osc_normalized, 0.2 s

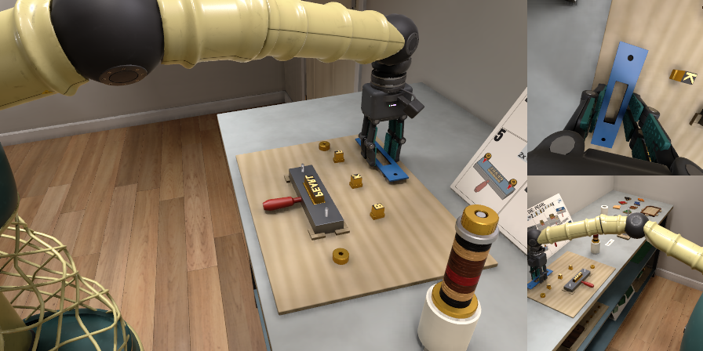R 966 87 34, 0 0 -100, -98 -18 0, 39. Camera 747 -606 468, -4 82 -57, 100 -1 -8

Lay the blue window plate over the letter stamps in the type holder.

[0.002, -0.001, 0.003, 0.000, 0.000, 0.000, 0.99]
